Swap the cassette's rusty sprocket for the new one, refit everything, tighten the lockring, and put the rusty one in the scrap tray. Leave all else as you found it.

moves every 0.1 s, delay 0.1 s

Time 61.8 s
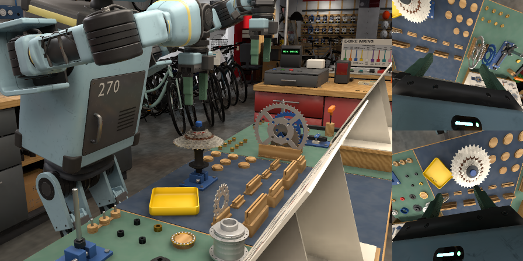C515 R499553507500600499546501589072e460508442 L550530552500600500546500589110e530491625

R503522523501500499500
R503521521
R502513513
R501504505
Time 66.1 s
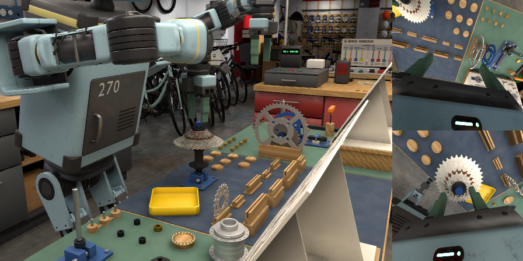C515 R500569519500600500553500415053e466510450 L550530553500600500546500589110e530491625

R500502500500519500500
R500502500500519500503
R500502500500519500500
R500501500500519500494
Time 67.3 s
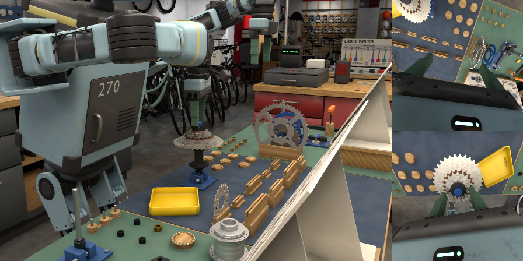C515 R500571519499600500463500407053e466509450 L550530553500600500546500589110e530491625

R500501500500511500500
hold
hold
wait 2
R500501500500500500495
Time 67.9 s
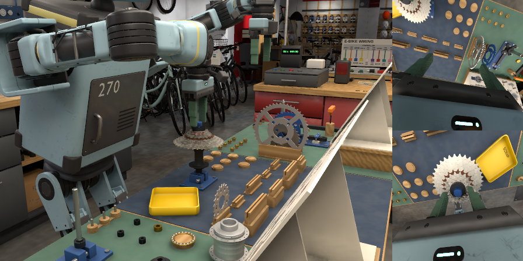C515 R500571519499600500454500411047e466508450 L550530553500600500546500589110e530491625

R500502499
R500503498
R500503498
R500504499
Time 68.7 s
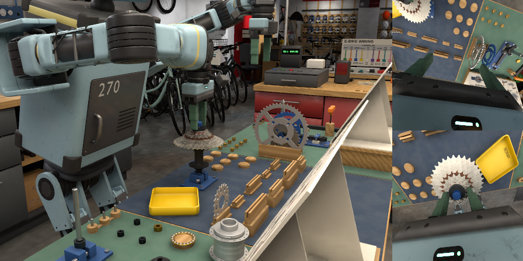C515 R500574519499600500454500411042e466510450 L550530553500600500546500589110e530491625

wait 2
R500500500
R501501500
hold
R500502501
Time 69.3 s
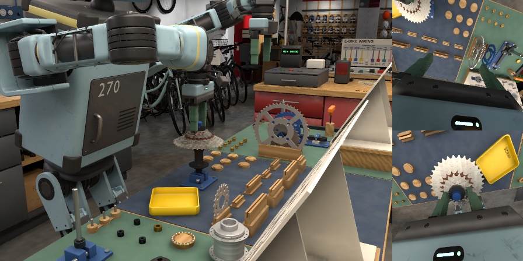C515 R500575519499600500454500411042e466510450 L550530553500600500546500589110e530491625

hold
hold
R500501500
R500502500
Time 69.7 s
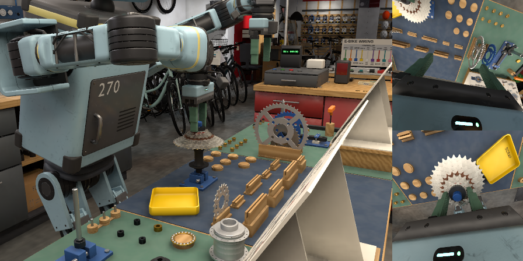C515 R500575519499600500454500411042e466510450 L550530553500600500546500589110e530491625

R500502500
hold
R501501500
R501502500
R500500500
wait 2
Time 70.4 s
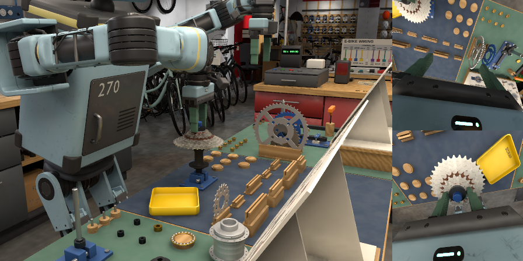C515 R500576519499600500454500411042e466511450 L550530553500600500546500589110e530491625

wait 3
R500500500500500500460
R500500500500500500460
R500500500500500500460
R500499500500500500490
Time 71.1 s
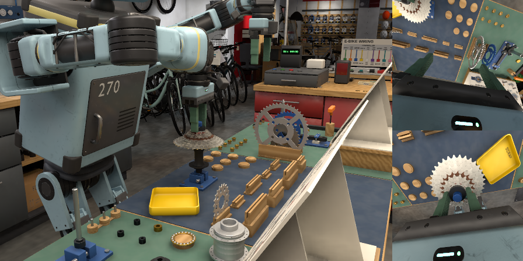C515 R500576519499600500454500411037e466511450 L550530553500600500546500589110e530491625

R500499500500500500490
R500499500500500500490
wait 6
R500499500500496500500
R500499500500492500500
R500499500500490500500
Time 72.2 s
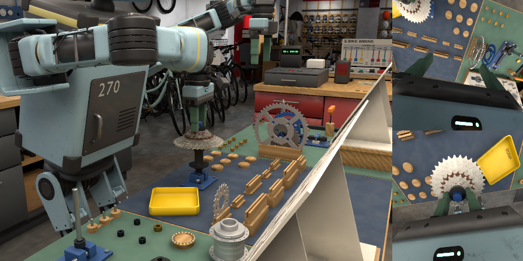C515 R500576519499600500457500410037e466511450 L550530553500600500546500589110e530491625

R500499500500490500500
R500499500500490500500
R500499500500489500500
R500499500500486500500
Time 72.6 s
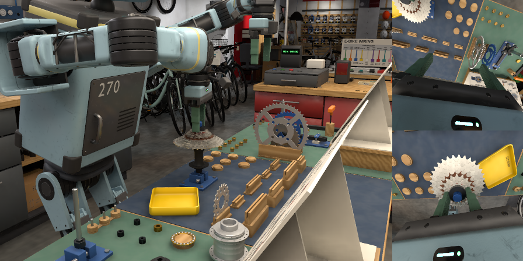C515 R500576519499600500470500405037e467511450 L550530553500600500546500589110e530491625

R500499500500483500500
R500498500500481500500
R500498500500481500500
R500499500500481500500
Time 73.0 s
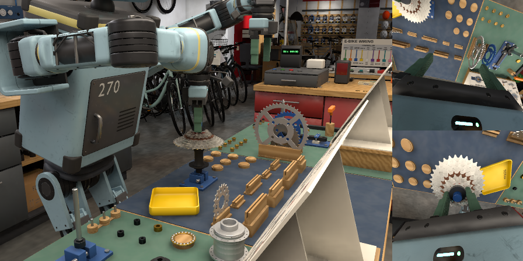C515 R500576519499600500495500400037e467512450 L550530553500600500546500589110e530491625

R500499499500482500500
R500499499500482500500
R499499499500483500500
R499499499500490500500
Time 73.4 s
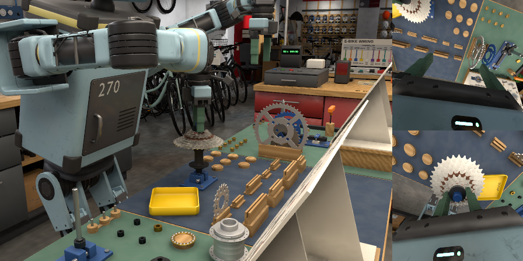C515 R500576519499600500523500403037e467513450 L550530553500600500546500589110e530491625

hold
hold
R499499500500478500500
R500499500500456500500
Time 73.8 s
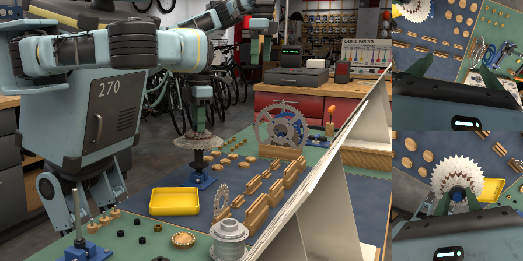C515 R500575519499600500542500409037e467513450 L550530553500600500546500589110e530491625

R500499500500448500500
R500499499500447500500e500499500
R500499500500448500500
R500499500500448500500
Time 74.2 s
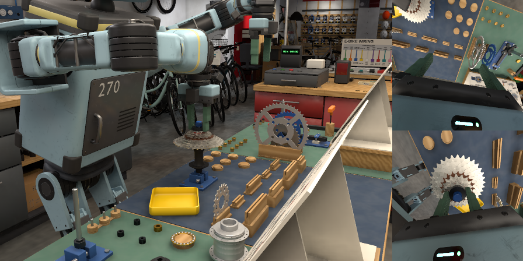C515 R501575518500600499594500466037e467514450 L550530553500600500546500589110e530491625

R499499500500447500500
R499499500500448500500
R499499500500448500500
R499499500500447500500
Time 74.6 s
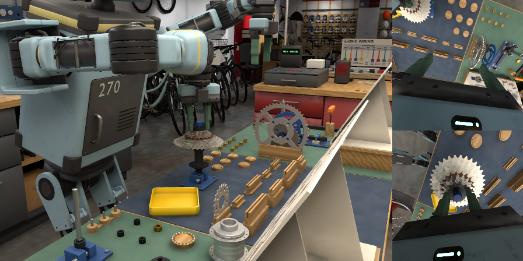C515 R501575518500600499590500544037e467516450 L550530553500600500546500589110e530491625

R499499500500448500500
R499499500500447500500e499499499
R499499500500447500500
R499499500500448500500
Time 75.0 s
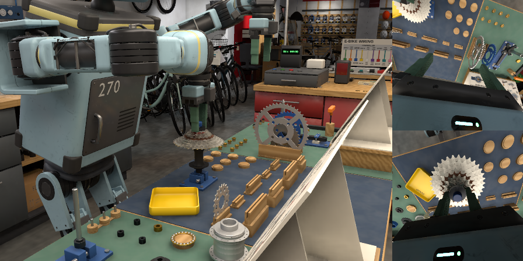C515 R501575519501600500530500595037e467516449 L550530553500600500546500589110e530491625

R499499500500448500500
R499499499500448500500
R499499499500448500500
R499499499500451500500
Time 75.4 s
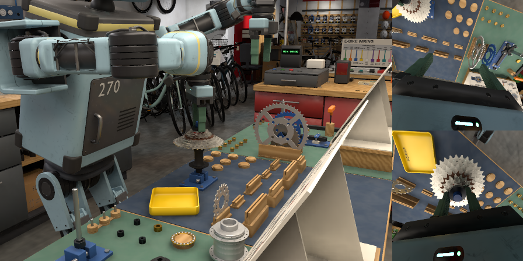C515 R501575519501600500462500593037e467517449 L550530553500600500546500589110e530491625

R499499499500469500500
hold
hold
hold
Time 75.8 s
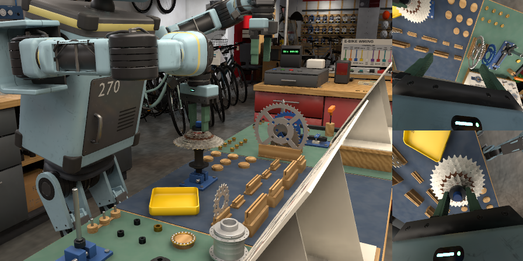C515 R501575519501600501431500572037e467518449 L550530553500600500546500589110e530491625

R499499499500500500505
hold
hold
hold
R500499500
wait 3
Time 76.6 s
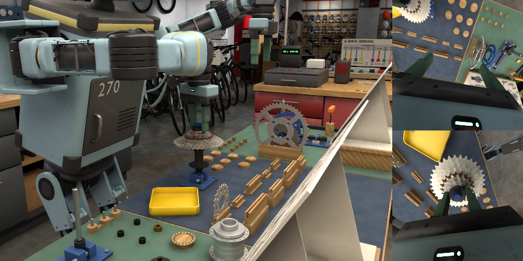C515 R501575519501600501431500572037e467518449 L550530553500600500546500589110e530491625

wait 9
R500500500500500500520
hold
hold
hold
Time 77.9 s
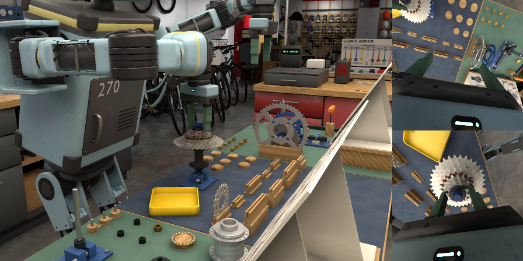C515 R501575519501600501431500572057e467518449 L550530553500600500546500589110e530491625

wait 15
R500501500
hold
hold
hold
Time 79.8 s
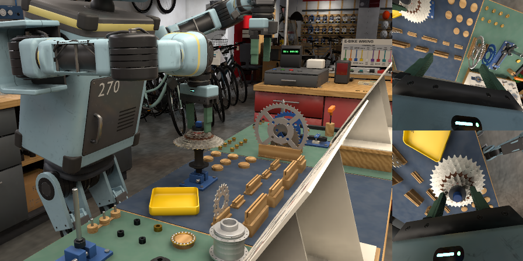C515 R501576519501600501431500572057e467518449 L550530553500600500546500589110e530491625

hold
hold
R500499500
hold
R500499500
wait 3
R500500500500507500500
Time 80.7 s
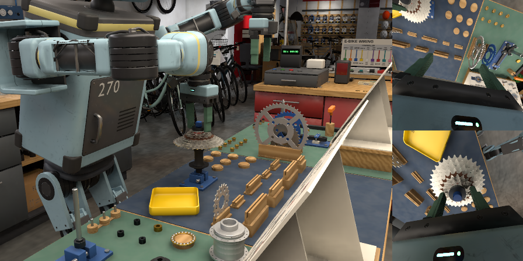C515 R501575519501600501431500572057e467518449 L550530553500600500546500589110e530491625

R500500500500519500500
R500500500500527500500
R500500500500530500500
R500500500500531500500
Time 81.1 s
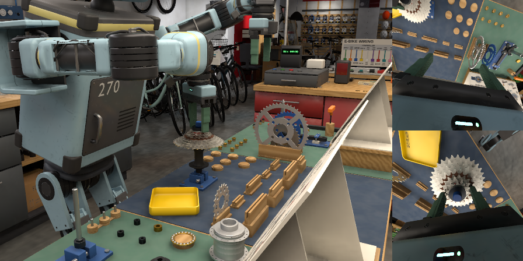C515 R501575519501600500456500590057e467518449 L550530553500600500546500589110e530491625

R500500500500530500500
R500500500501530500500
R500500500501530500500
R500500500500530501500
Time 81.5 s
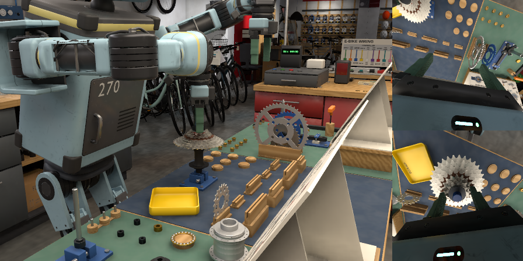C515 R501575519501600501501499600057e467518449 L550530553500600500546500589110e530491625

R500500500500530501500
R500500500500530500500
R500500500500530500500
R500500500500530500500
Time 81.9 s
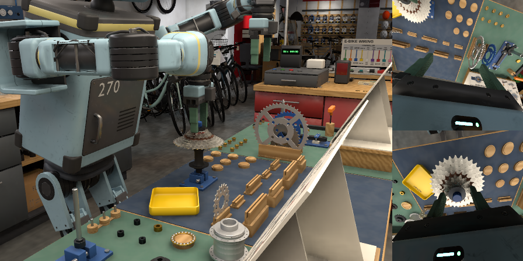C515 R501575519501600500546500589057e467518449 L550530553500600500546500589110e530491625

R500500500500530500500
R499500500500530500500
R500500500500530500500
R500500500500530500500
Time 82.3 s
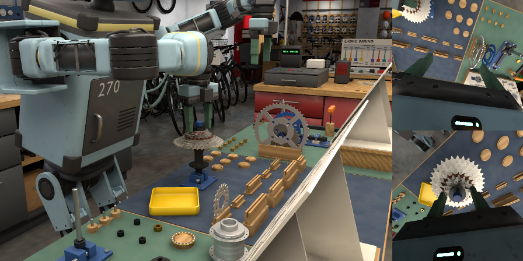C515 R501575519500600500581500559057e467518450 L550530553500600500546500589110e530491625

R500500500501530500500
R500500500501530500500
R500500499500530500500
R500500500500530500500
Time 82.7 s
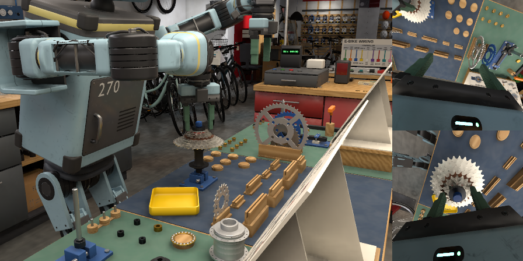C515 R501575519501600500599499510057e467518449 L550530553500600500546500589110e530491625

R500500500500530500500
R500500500500530500500
R500500500500530500500
R500500500500530500500
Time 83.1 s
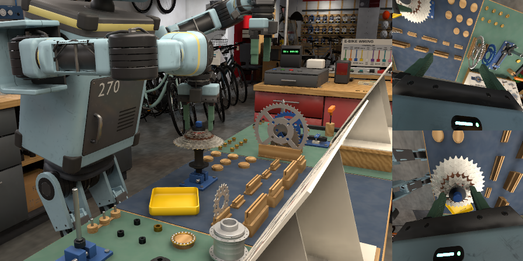C515 R501575519501600500595499470057e467518449 L550530553500600500546500589110e530491625

R500500500500530500500
R501500500500530500500
R501500500500523500500
R500500500500511500500
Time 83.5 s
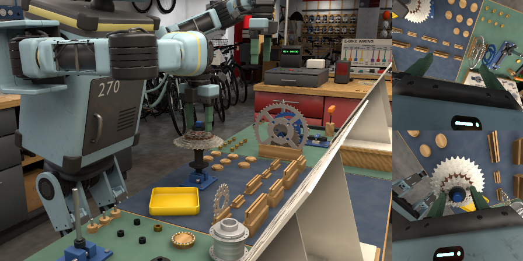C515 R501575519501600500573500432057e467518449 L550530553500600500546500589110e530491625

hold
hold
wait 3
R499500501
hold
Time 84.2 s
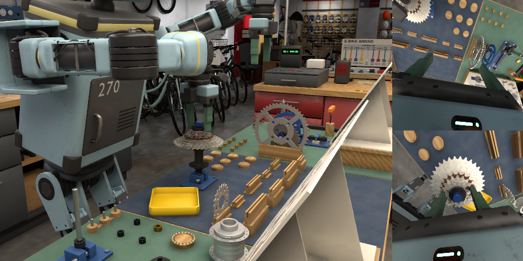C515 R501575519501600500569500428057e467518449 L550530553500600500546500589110e530491625

R500500500
hold
R500500500500500500496
R500500500
R500500500500500500496
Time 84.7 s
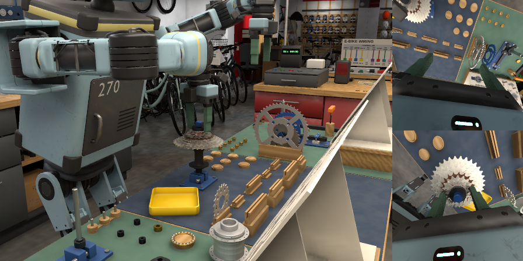C515 R501575519501600500569500428053e467518449 L550530553500600500546500589110e530491625

R500500500500500500496
hold
R500500500500500500496
hold
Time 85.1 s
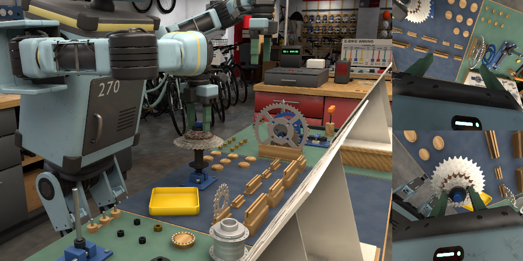C515 R501575519501600500569500428045e467518449 L550530553500600500546500589110e530491625

R500500500500500500496
hold
R500500500500500500496
hold
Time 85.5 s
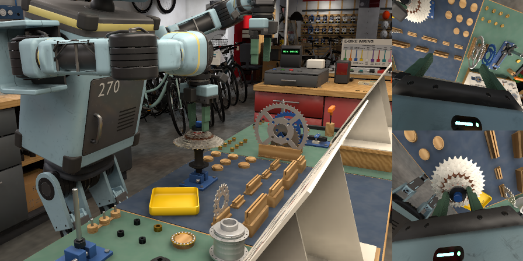C515 R501575519501600500569499428038e467518449 L550530553500600500546500589110e530491625

R500500500501500500496
hold
R500500500500500500496
hold
hold
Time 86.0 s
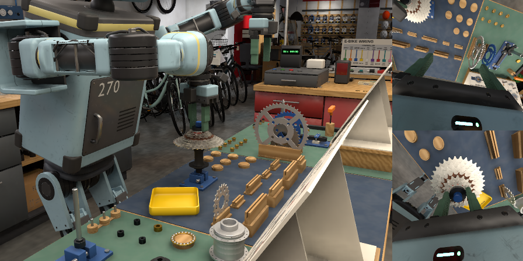C515 R501575519501600500569500428038e467518449 L550530553500600500546500589110e530491625

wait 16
R500500500500497500500
R500500500500491500500
R500500500500486500500
R500500500500485500500
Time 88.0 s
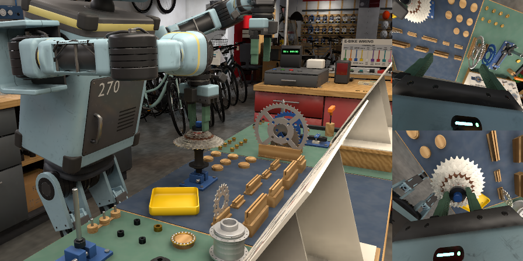C515 R501575519501600501576500435038e467518449 L550530553500600500546500589110e530491625

R500500500500485500500
R500500500500485500500
R500500500500485500500
R500500500499485500500
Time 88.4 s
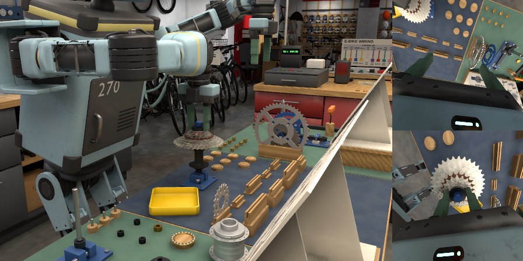C515 R501575519501600501589500454038e467519449 L550530553500600500546500589110e530491625

R500500500499485500500
R500500500500485500500
R500500500500485500500
R500500500500485500500
